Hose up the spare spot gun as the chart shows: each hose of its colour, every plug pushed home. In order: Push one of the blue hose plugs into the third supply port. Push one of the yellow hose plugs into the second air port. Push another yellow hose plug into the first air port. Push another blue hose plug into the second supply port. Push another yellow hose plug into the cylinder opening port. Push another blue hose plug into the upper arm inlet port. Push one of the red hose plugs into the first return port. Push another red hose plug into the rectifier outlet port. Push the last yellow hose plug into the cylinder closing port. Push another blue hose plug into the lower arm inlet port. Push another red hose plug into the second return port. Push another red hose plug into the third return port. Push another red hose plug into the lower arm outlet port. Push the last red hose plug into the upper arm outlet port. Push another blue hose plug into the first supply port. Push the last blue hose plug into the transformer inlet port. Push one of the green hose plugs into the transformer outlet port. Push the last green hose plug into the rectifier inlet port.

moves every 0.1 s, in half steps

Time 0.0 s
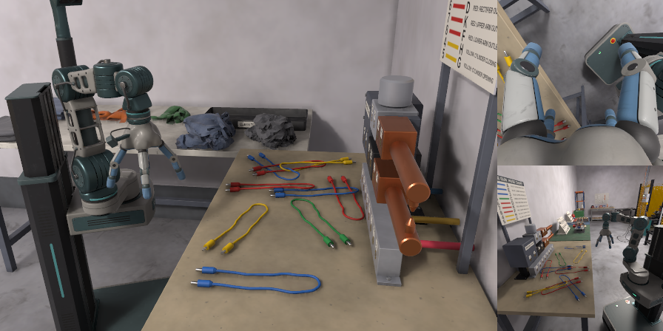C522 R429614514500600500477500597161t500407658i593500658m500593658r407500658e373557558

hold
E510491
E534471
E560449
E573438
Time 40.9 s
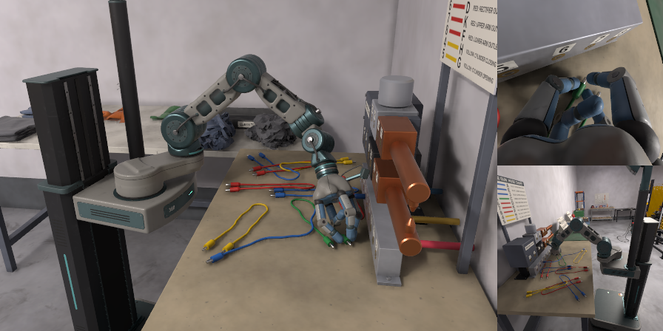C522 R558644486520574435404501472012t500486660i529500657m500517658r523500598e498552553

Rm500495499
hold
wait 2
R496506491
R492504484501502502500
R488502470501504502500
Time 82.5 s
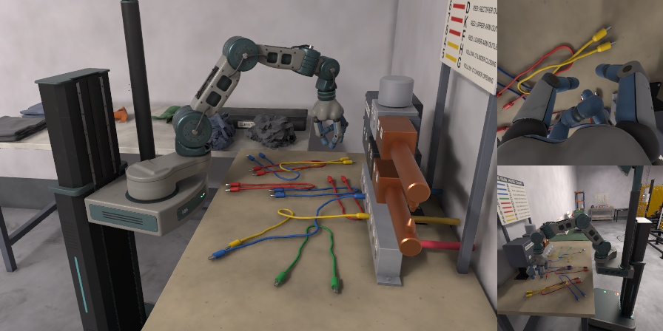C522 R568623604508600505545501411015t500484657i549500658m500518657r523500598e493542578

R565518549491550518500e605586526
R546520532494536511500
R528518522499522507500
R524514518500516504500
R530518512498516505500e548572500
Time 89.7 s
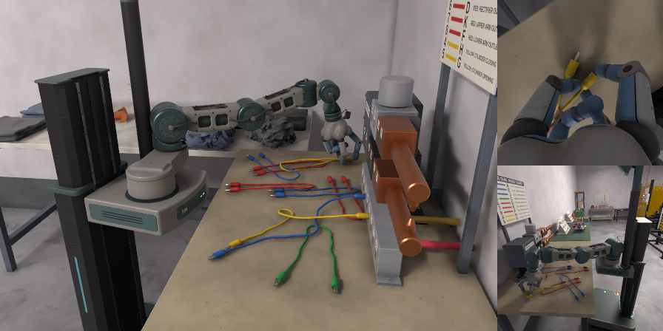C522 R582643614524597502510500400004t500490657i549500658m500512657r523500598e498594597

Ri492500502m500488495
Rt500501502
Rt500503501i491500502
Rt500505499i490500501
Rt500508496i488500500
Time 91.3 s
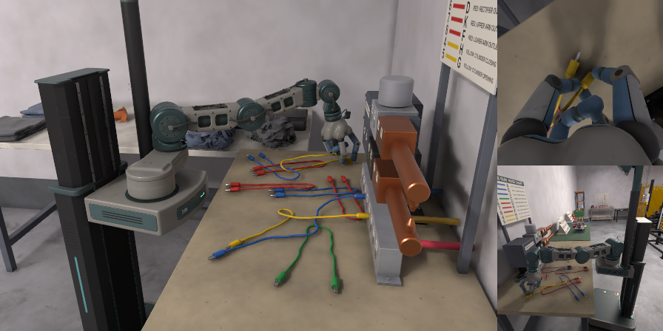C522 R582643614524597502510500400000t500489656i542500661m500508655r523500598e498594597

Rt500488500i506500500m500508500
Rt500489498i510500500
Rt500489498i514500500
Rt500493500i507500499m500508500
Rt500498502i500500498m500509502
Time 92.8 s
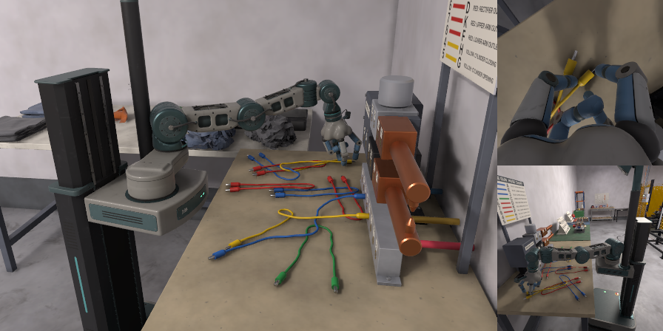C522 R582643614524597502510500400023t500480658i549500659m500522657r523500598e498594597

R500496500
R500490500
R500482500
R498474501i500500499e495456494
R497470499t500499500i501500499
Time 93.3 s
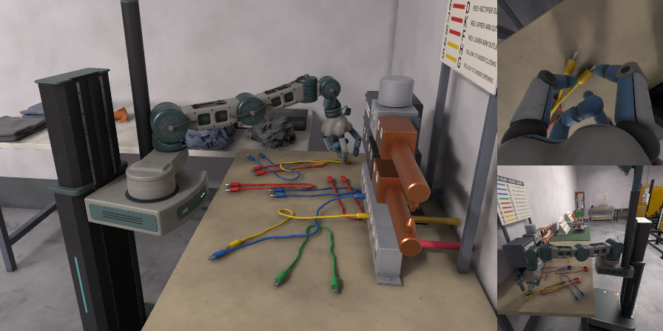C522 R582638614524597502510500400024t500479657i548500659m500522657r523500598e498589597

R499468498e497450495
R502476499i501500499e500460496
R502482499e498474496
Re499486498
hold
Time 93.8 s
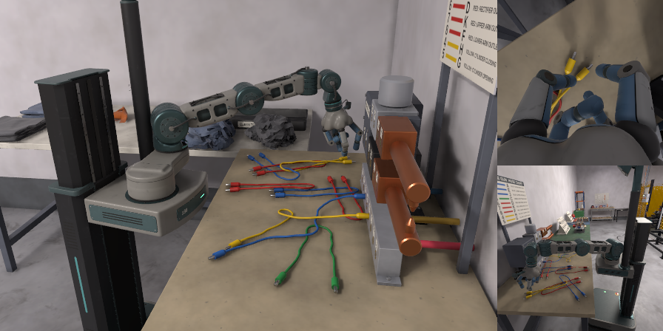C522 R582634614524597502510500400025t500478657i549500658m500522657r523500598e497580596

hold
hold
hold
R500500500
R505498502
R512498508501502497500e504486500
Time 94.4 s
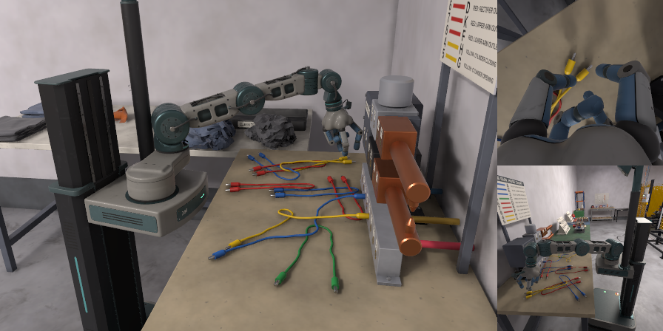C522 R583634614524597502510500400025t500478657i549500658m500522657r523500598e497580596

R518500509500502496500e507470501
R520500515499502494500e508458503
R522500514498504492500e508454503
R522498514499504489500e503452501
R518498511501502488500e502448495
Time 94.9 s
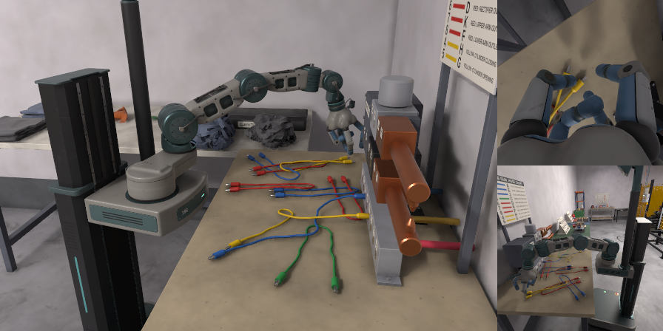C522 R588634618531595501507499400025t500478657i549500657m500522657r523500598e500570597

R513500509501502488500e502442490
R506502504501502488500e500440487
R500502500501502488500e494444483
R493500494502502490500e493448479
R489502490502500490500e490454478
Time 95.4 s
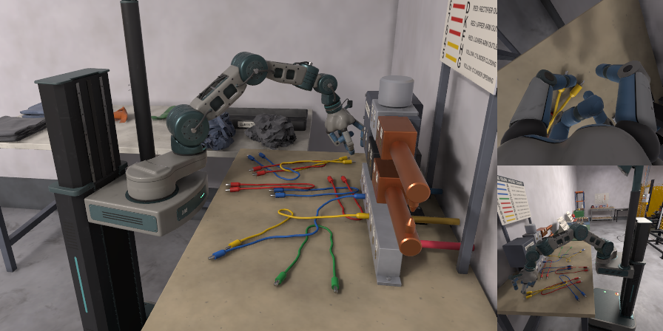C522 R589634618540592501505499400025t500478657i549500657m500522657r523500598e499555593

R485502487502500490500e489458476
R483502488501500493500e490466478
R486502489500500496500e492476482
R489502492501500497500e494484487
R491502495e496490491
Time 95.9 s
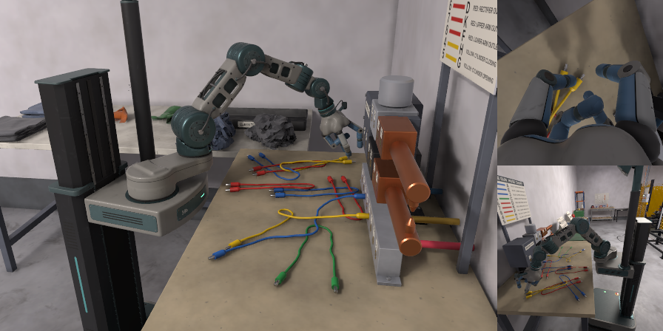C522 R586635616545589502505500400025t500478657i549500657m500522657r523500598e497547588

R496500497
R499500498500500500500
hold
hold
R502506499
R506514499
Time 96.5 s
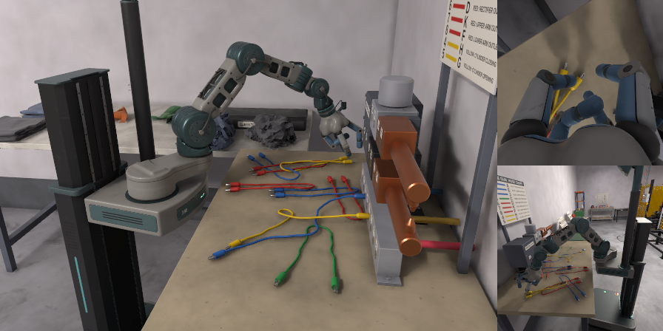C522 R585635615545589502505500400025t500478657i549500657m500522657r523500598e497547588

R510524498
R512530497
R512532497
R510528498502498499500
R506520499
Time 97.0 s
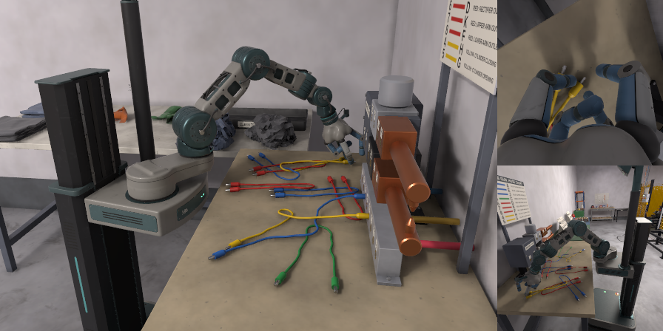C522 R588643615545589502505500400025t500478657i549500657m500522657r523500598e501551588

R504512498
R501506502
Rt500500501m500500501
Rm500501501
Rt500499502m500501502
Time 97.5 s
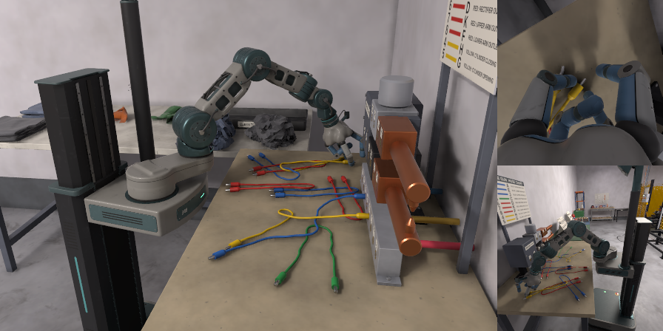C522 R589644615546589503505500400025t500479657i549500657m500522657r523500598e501551588

hold
Rt500511501m500492500
R500506500t500511501m500492500
Rt500511501m500492500
Rt500512499m500492500
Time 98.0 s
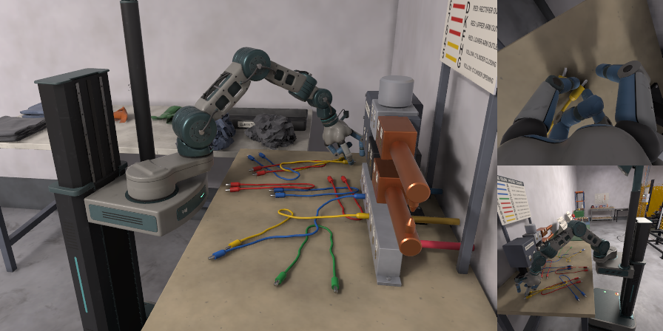C522 R589643616546589504506501400012t500486660i549500657m500517659r523500598e501551588

Rt500516495
Rt500519491m500492500
Rt500514490m500489497
Rt500505495m500489497
Rt500498497
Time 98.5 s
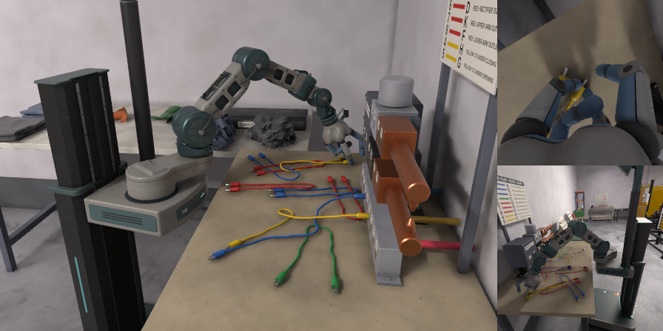C522 R589643616546589503506501400009t500490659i549500657m500517662r523500598e501551588

Rt500497496
hold
Rt500508493
Rt500515493
Rt500517496
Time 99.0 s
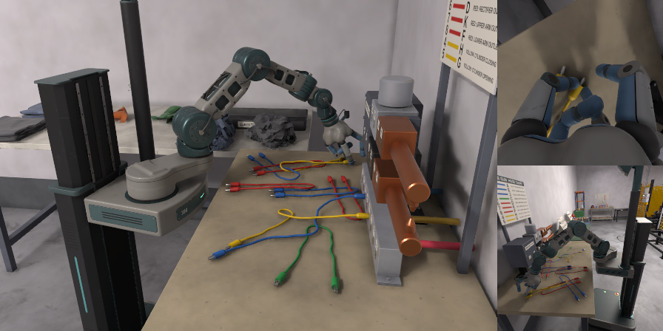C522 R589643615546589503505500400009t500485656i549500657m500513660r523500598e501551588

Rt500511501
Rt500511500
R497510495t500513498
R493508490499502503500t500515494
R484506481498504505500t500515491
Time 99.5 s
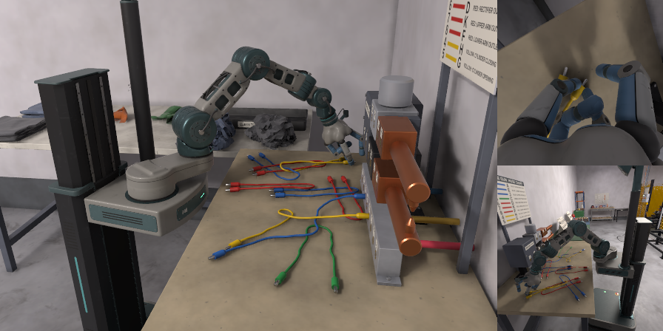C522 R588643615546589503506500400009t500490661i549500657m500518663r523500598e500550588

R475502474499506507500t500506494
R466498469500508509500t500497497
R462494469501508511500t500492498
R459494468500508515500t500493498
R457496465500510520500
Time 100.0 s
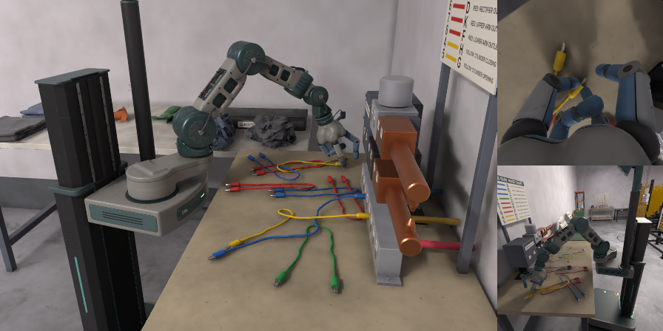C522 R580642608539592500499501400008t500485657i549500657m500511660r523500598e497545585

R456498463499510522500t500506500
R456498463500510524500t500511501
R457502465502508523500
R462502467501508522500t500509500
R466504470501508522500t500502499
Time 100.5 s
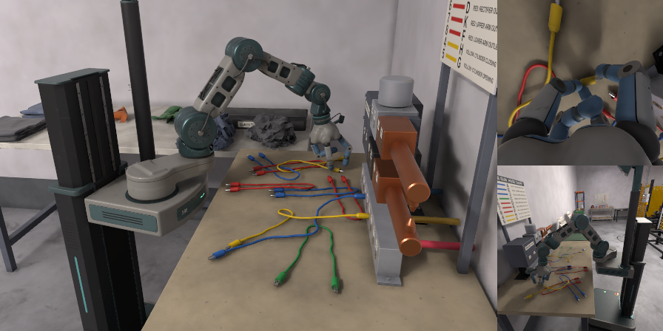C522 R568642598520598499490500400000t500493659i549500657m500509659r523500598e495542579

R471508476501506522500t500499499
R481510482501504517500t500497499
R486508489501502511500t500496498
R492508493501502506500t500496498m500496499
Rm500496499
